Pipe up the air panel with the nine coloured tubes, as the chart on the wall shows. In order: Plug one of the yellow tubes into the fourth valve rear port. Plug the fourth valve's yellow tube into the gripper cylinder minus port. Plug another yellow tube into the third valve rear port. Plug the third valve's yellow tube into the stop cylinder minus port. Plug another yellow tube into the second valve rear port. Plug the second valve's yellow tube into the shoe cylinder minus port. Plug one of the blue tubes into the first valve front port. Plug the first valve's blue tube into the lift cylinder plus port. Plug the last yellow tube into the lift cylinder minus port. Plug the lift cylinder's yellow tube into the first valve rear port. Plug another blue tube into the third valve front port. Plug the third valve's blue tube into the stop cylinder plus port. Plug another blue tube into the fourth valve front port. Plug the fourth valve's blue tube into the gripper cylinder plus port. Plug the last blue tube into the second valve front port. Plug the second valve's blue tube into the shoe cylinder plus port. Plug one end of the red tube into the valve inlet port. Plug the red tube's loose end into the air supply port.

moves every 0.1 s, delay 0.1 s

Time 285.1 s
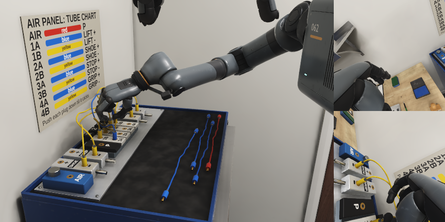C521 R456586463460590519418474450009t518528608i525562609m506544575r487540567e567555520 L510503329500600500600500498096t517513622i529394623m506393625r482393621e610484292

R533503459487522488500
R534505459487522489500
R534506458486522490500e494525468
R535506458485522491500
R536506458485521492500
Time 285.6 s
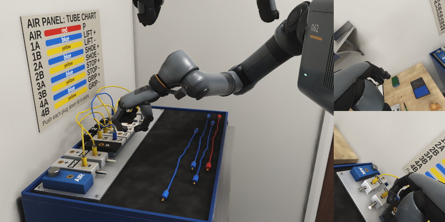C521 R475588440484599506401484493007t518530608i525562609m506544575r487540567e564569505 L510503329500600500600500498096t517513622i529394623m506393625r482393621e610484292

R536506458484521494500
R536507458484522495500
R533510462485521496500
R528514468485520497500
R518524480487517499500e523512485
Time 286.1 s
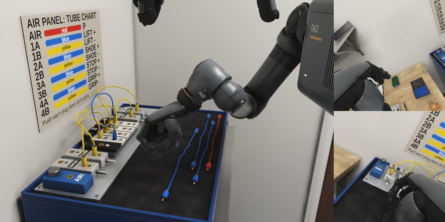C521 R495592416490598480407498536007t518530608i525562609m506544575r487540567e570583485 L510503329500600500600500498096t517513622i529394623m506393625r482393621e610484292

R508532492490513500500e523508497
R502531499492510500500e520506501
R501524501494507500500
R500513500497504500500
R500504500
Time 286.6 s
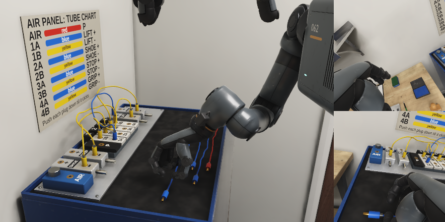C521 R500605410484593466417506556007t518530608i525562609m506544575r487540567e581588481 L510503329500600500600500498096t517513622i529394623m506393625r482393621e610484292

hold
hold
R498505495500498500500
R496510491500497500500
R496511490500497500500
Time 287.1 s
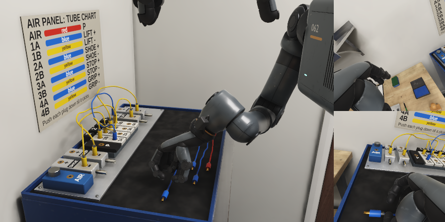C521 R500608410484592465419507558007t518530608i525562609m506544575r487540567e581588480 L510503329500600500600500498096t517513622i529394623m506393625r482393621e610484292

R496510491500497500500
R497509494
R499507497
R500506500
R500506501
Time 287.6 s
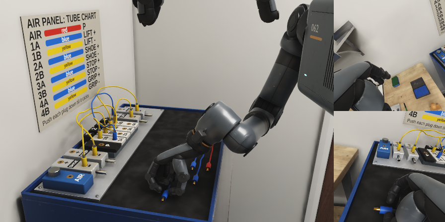C521 R498614406485592465416507554007t518530608i525562609m506544575r487540567e580588479 L510503329500600500600500498096t517513622i529394623m506393625r482393621e610484292

R500504500
hold
hold
Rt500501500i500497500
Rt500503500i500495500
hold
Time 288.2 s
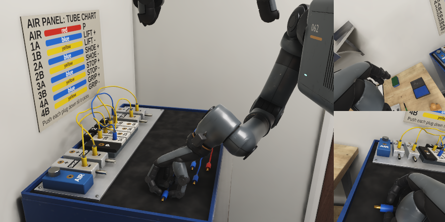C521 R498615406485592465416507554006t518530608i525562609m506544575r487540567e580588479 L510503329500600500600500498096t517513622i529394623m506393625r482393621e610484292

Rt499504500i499495500
Rt499499500i500499500
Rt500501499i500498499m500500499r500500499
Rt501502498i500497498m500500497r500500497
hold
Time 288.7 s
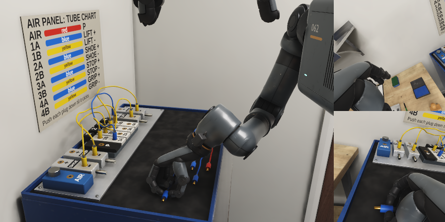C521 R498615406485592465416507554002t517532608i525557609m506544575r487540567e580588479 L510503329500600500600500498096t517513622i529394623m506393625r482393621e610484292

Rt501504498i500496498m500500497r500500497
Rt500503499i500497499m500500497r500500497
Rt500502500i500498499m500500497r500500497
Rm500500497r500501498
hold
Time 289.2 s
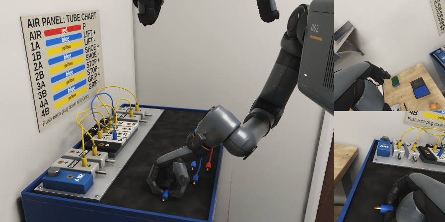C521 R498615406485592465416507554001t517532607i525556609m506544570r487540562e580588479 L510503329500600500600500498096t517513622i529394623m506393625r482393621e610484292

R500498500
R500495501
R500492500
R500491500
R500487500e495499501
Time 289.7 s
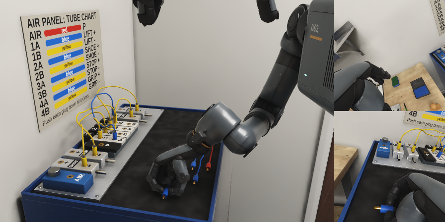C521 R498614406485592465416507554002t517532608i525556609m506544569r487541561e580588479 L510503329500600500600500498096t517513622i529394623m506393625r482393621e610484292

R500484501
R500485501
R500488500
R501493500
hold
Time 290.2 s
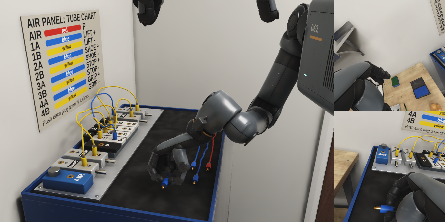C521 R498606406485592465416507554002t517532608i525556609m506544569r487541561e578587478 L510503329500600500600500498096t517513622i529394623m506393625r482393621e610484292

R500500500
hold
hold
hold
R497489508501497500500t501503499
R493476517502494500500t501504499i500497499r500500499
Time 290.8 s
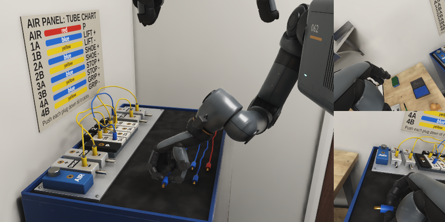C521 R498605406486593465416507553002t517532608i525556609m506544569r487541561e578587478 L510503329500600500600500498096t517513622i529394623m506393625r482393621e610484292

R489466526503492500500m500500499
R486462534505489499500i500496499m500500498r500501498e483488521
R482468543508486500500e483484531
R478477550511483501500t501504498i500496498
R476484553513482502500m500500499r500500499
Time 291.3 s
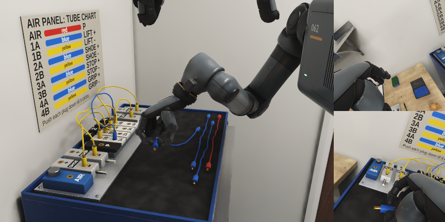C521 R490588425493596472407503535001t517533608i525556609m506544567r487542559e571582488 L510503329500600500600500498096t517513622i529394623m506393625r482393621e610484292

R476488554514483502500t501505498i500495497m500500498r500500499
R477489554515483504500t501506498r500501498
R478489554517483505500t501507497i499494496m500501498
R479490551520485507500e503473534
R480491549522486510500t502508496i500493496r500500499e506473531
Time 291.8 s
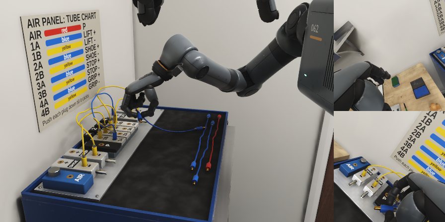C521 R477581456493600499400493502000t517533608i525556609m506545564r486543557e570570508 L510503329500600500600500498096t517513622i529394623m506393625r482393621e610484292

R481492547522486511500m500500499e510476528
R482493545522487511500e513478524
R484499539521488512500t502508497e515483519
R486507533520489512500
R490519522518492512500
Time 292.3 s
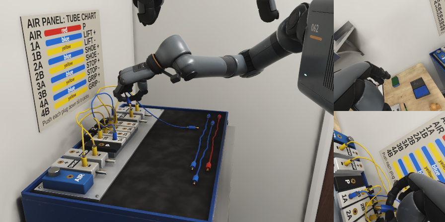C521 R467577481469589535407479471000t517533607i525556609m506545563r486543556e575557523 L510503329500600500600500498096t517513622i529394623m506393625r482393621e610484292

R494528512515495513500
R496533505513496512500
R497532503513496511500
R498526503511497510500
R499519502507498507500
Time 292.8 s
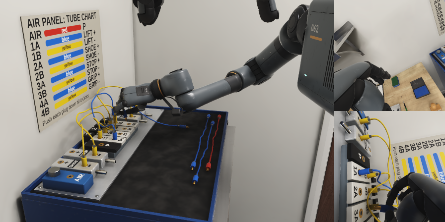C521 R463592488448567553416471454000t517534608i525556609m506545563r486543556e583563521 L510503329500600500600500498096t517513622i529394623m506393625r482393621e610484292

R499510501t502505498i500495498
R500503500501499501500t502503499i500497499
R500500500m500500501r500500501
Rt501503498i500496498m500500502
Rr500499502
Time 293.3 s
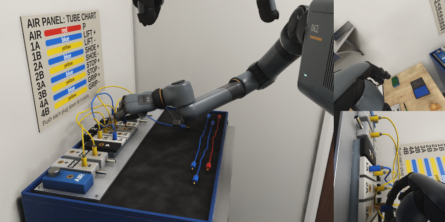C521 R462595488444562555418470451001t518533608i525556609m506545564r486543557e586567519 L510503329500600500600500498096t517513622i529394623m506393625r482393621e610484292

hold
R500501501500500501500t501505498
R500504503m500500499r500500499
R500505504501500501500r500501499
R499504503
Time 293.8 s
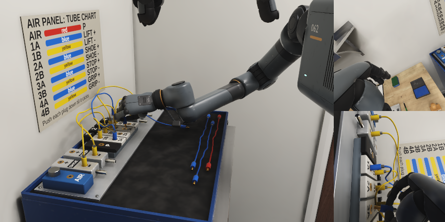C521 R462596489443561555419469451001t518533607i525556609m506545565r487542558e586567519 L510503329500600500600500498096t517513622i529394623m506393625r482393621e610484292

Rr500501499
R498501501
R498502501
R498502501
R499502501
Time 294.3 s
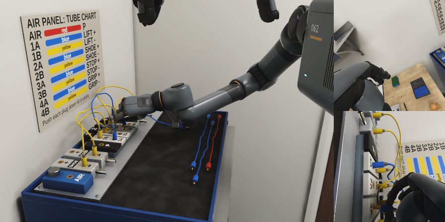C521 R461598490443561556419469451001t518533607i525556609m506545564r486543557e586568518 L510503329500600500600500498096t517513622i529394623m506393625r482393621e610484292

R499502501
hold
R501501498
R503501496
R503502495t501505498i499495497m500500499e500499500
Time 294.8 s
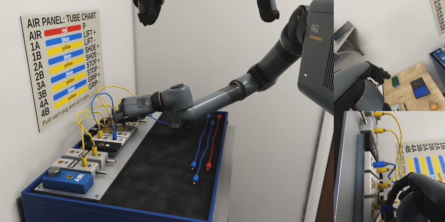C521 R461598490443561556419469451001t517533607i525556609m506545564r486543557e586568518 L510503329500600500600500498096t517513622i529394623m506393625r482393621e610484292

R503502495t502506498i500494497
R502502497t502508497i499493496
R501504498i500492495
R500506499t503510496i499491495
R500506499t504511495i499490494
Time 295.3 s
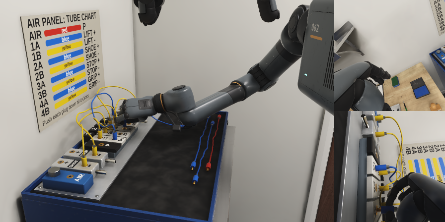C521 R463599488443560556419469451001t516533608i525556609m506545563r486543557e586568517 L510503329500600500600500498096t517513622i529394623m506393625r482393621e610484292

Rt503511495
hold
R499502500
hold
hold
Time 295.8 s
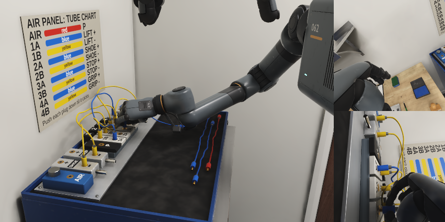C521 R463600488443560556419469451001t515533607i525556609m506545563r486543557e587569517 L510503329500600500600500498096t517513622i529394623m506393625r482393621e610484292

R500501500
R500499501t503508497i500493496m500500502r500499502
R500499501t502503498i500500498m500499507r500498506
Rt502498500i501505500m500500508r500499507
R500497500497500499500i501506500m500500506
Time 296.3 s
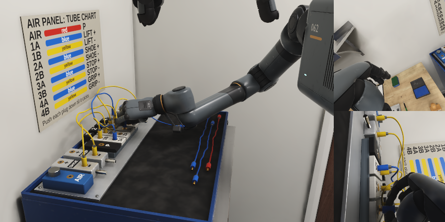C521 R463600488443561556419469451000t516533607i525556609m506544567r487541560e587569517 L510503329500600500600500498096t517513622i529394623m506393625r482393621e610484292

R499495500494499497500t501497501i500506501m500500506r500499505
R498493501491499495500i500503500
R498491502489499493500t500499500
R499491502489498493500i500499500
R499491501489498493500
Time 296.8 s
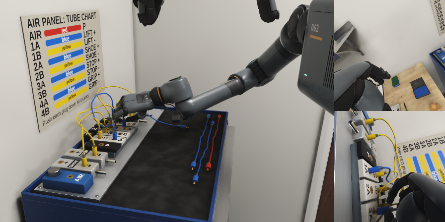C521 R462597488447571546417468454006t517531608i525562609m506544575r487540566e585565521 L510503329500600500600500498096t517513622i529394623m506393625r482393621e610484292

R499493501491499494500
R499495501494499496500
R500498500
hold
hold
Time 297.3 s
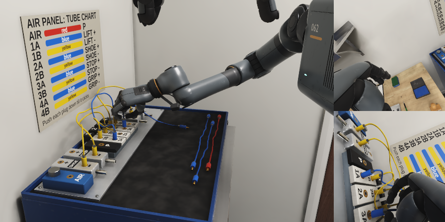C521 R462595488453581535415469457006t517531607i525562609m506544575r487540566e584558525 L510503329500600500600500498096t517513622i529394623m506393625r482393621e610484292

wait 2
R499500501t500502500i500497500
R499501501t500505500i500495500
R500502501i500495500
R500502500i500495499
R500501500t500498500i500495500
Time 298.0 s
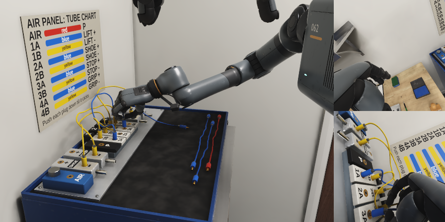C521 R462595489453581535415469457000t517534607i525557609m506544575r487540566e584558525 L510503329500600500600500498096t517513622i529394623m506393625r482393621e610484292

R500501500i499495500
Ri500495500
R500501500t500501500i500499500
Rt501505499i500497498m500500499r500500499
Rt501506498i500497497m500500497r500500498
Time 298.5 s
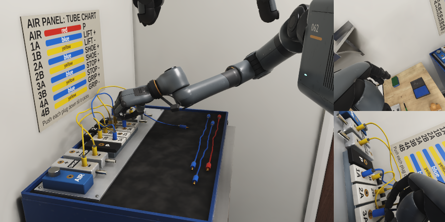C521 R462595489453581535415469456000t517532608i524551609m506544575r487540566e584559524 L510503329500600500600500498096t517513622i529394623m506393625r482393621e610484292

Rt501506498i500496497r500500497
Rt501506498i500495497m500500497r500500497
Rt501507498m500500497r500500497
Rt501507497i500494496m500500497r500500497
Rt501508497i499493496m500500497r500500497
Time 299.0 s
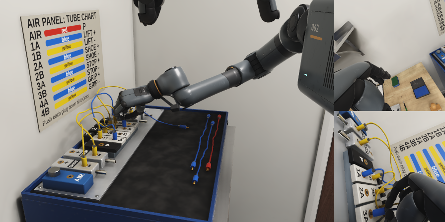C521 R462595489453581535415469457000t517534608i524552609m506544571r487540563e584559525 L510503329500600500600500498096t517513622i529394623m506393625r482393621e610484292

R499501500i499492495m500500497r500500497
Rt501509496m500500497
R498502500i499491495m500500497r500501498
R498505500t501510495i499491494m500500497
R499508501t502511495i499490493
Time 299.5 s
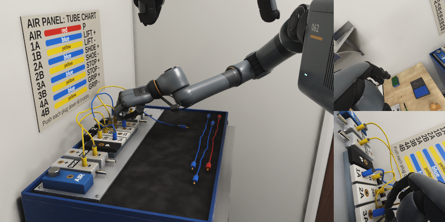C521 R462595489453581535415469457000t517534608i524553609m506544566r487540559e584559524 L510503329500600500600500498096t517513622i529394623m506393625r482393621e610484292

R499511502i499489493r500501499
R498513502t504511496i499488492
R499516503500501499500r500501499
R499519503t504512495m500501500
R499521504
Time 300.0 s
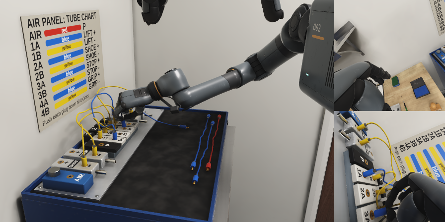C521 R462596488452580535416468456000t515535606i525554610m506544564r487542557e584560523 L511503329499600500600501498096t517513622i529394623m506393625r482393621e610484292

R499522505
Rt505510497m500500499
Rt504506499i499489494m500499500
Rt504503501i500492497m500499501r500500501
Rt504502501i500493497m500499503r500499503
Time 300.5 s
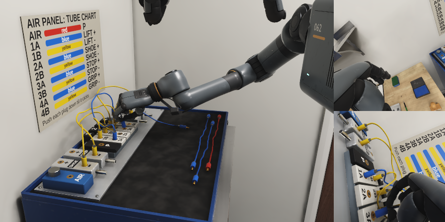C521 R461597488451580535416467456000t514536605i525555609m506545564r486542557e584561523 L511503328499600500600501498096t517513622i529394623m506393625r482393621e610484292

R499518505m500500504
R499508502t504499502i500498499m500500505r500499504
R499501500t503495503i500504500m500500506r500499505
R499500500t503493503i501508500m500500506r500500506
Rt503493503i501509500m500500505r500499505
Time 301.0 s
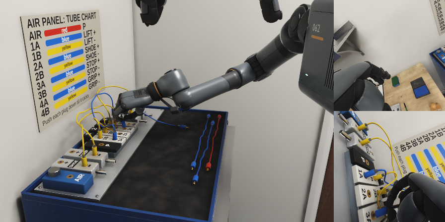C521 R462597488453581535415469457000t515536605i525555609m506544570r487541562e584560523 L510503329500600500600500498096t517513622i529394623m506393625r482393621e610484292

Rt502493503i500505500
Rt502493503m500500502
hold
Rt502494502
Rm500500501
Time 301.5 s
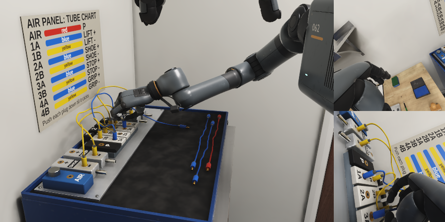C521 R462596488453581535415469457007t517530607i525563609m506544575r487540567e583560523 L510503329500600500600500498096t517513622i529394623m506393625r482393621e610484292

hold
Rt502496503
hold
hold
R500502502t502497502m500501500
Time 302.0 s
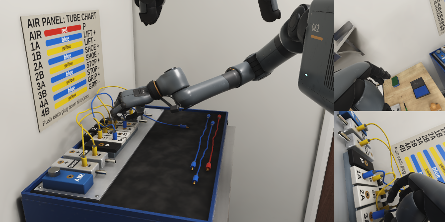C521 R462596488453581535415469457009t517529607i525563609m506543575r487540567e583560523 L510503329500600500600500498096t517513622i529394623m506393625r482393621e610484292

R500499504
R500498504t501498502
R500498502t499501500
Rt498503499
hold
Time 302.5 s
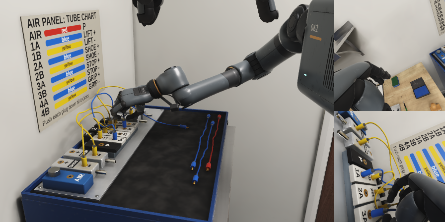C521 R462595489453581535415470457011t519526609i525563609m506544575r487540567e584559524 L509503329500600500600500498096t517513622i529394623m506393625r482393621e610484292

Rt499502499
Rt500501499m500499500
Rt500501499i500498500
Rt500504500i499495500
R500501501
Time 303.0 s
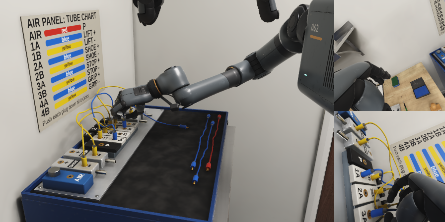C521 R462595489453581535415470457008t517529608i525563609m506544575r487540567e584559524 L510503329500600500600500498096t517513622i529394623m506393625r482393621e610484292

Ri500495500
R500502500t500503500i500495500
Ri500495500
R500502500t500503500i500495500
Rt500501500i499495500
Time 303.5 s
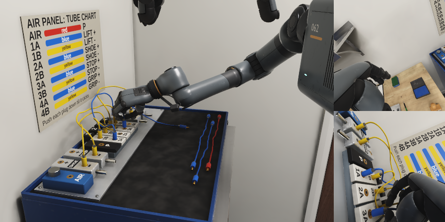C521 R462595489453581535415469457000t517534608i525555609m506543575r487540567e584559524 L510503329500600500600500498096t517513622i529394623m506393625r482393621e610484292

Rt500499499i499495499
Rt501504498i500496498m500500499r500500499
Rt501510495i499492494m500500497r500500497
Rt502515493i499489492
Rt502513494i499490493m500500497r500500497
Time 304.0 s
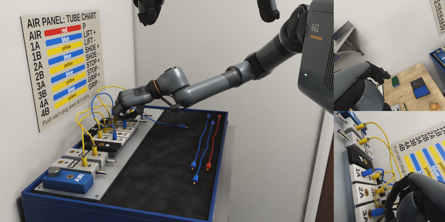C521 R462595489453581535415469457000t517535607i524551609m506543574r487540566e584559524 L510503329500600500600500498096t517513622i529394623m506393625r482393621e610484292

R500501500m500500497r500500497
Rt503512495m500500497r500500497
Rm500500497r500500497
Ri499489493m500500497r500500497
hold
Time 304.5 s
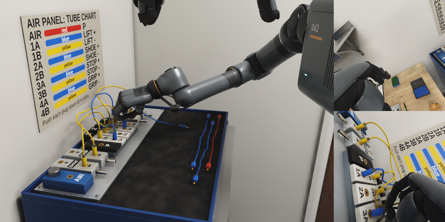C521 R462595489453581535415469457000t516537607i524551608m506544569r487540561e584559524 L510503329500600500600500498096t517513622i529394623m506393625r482393621e610484292

Rm500500497r500501497
hold
R499502500m500500497
R499505500
R499508500m500501498r500502499
R500511501
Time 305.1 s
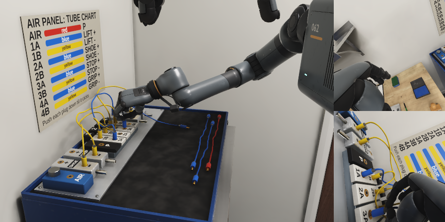C521 R461596489453581535415469457000t516538607i524551608m506544565r487541557e584560524 L510503329500600500600500498096t517513622i529394623m506393625r482393621e610484292

R500514502
R500516503
R499518504e501503499
R499517503
R500518503
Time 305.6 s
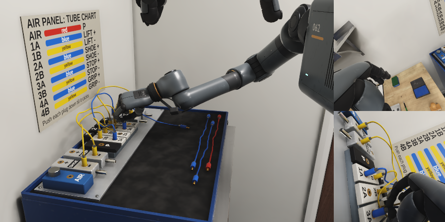C521 R461597489452580535416468457000t514539605i524551608m506545564r486543556e584561523 L510503329500600500600500498096t517513622i529394623m506393625r482393621e610484292

hold
R500517503500500498500
hold
hold
R500514502
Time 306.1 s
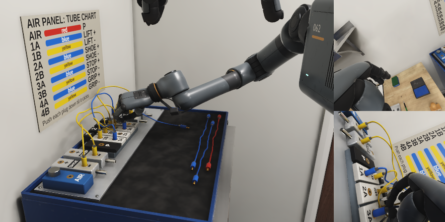C521 R461598489452580535416468457000t514540605i524551607m506545564r486543556e584561523 L511503329499600500600501498096t517513622i529394623m506393625r482393621e610484292

R500510502
R500506501
R500502501
R500499501
R500497501
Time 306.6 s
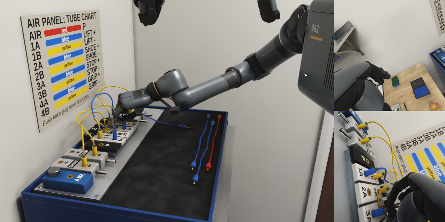C521 R461597489453581535415469457000t515540606i524551608m506545564r486543556e583560524 L510503329500600500600500498096t517513622i529394623m506393625r482393621e610484292

hold
Rt504510495i499489493
hold
hold
R501500500t503509496i499491494m500500501r500500501
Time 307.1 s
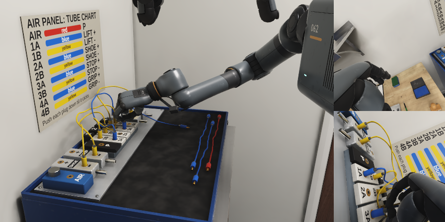C521 R461597489453581535415469457000t515539606i524550608m506545564r486543556e583559524 L510503329500600500600500498096t517513622i529394623m506393625r482393621e610484292

Rt503502499i500500498m500499505r500498504
R504498497t502494501i501509500m500499509r500500506
R507495493499499499500t502491501i501512500m500501508r500498508
R509488490497498497500t502490501i501512500m500501506r500498507
R511483488495496494500i501507501m500500504r500499504
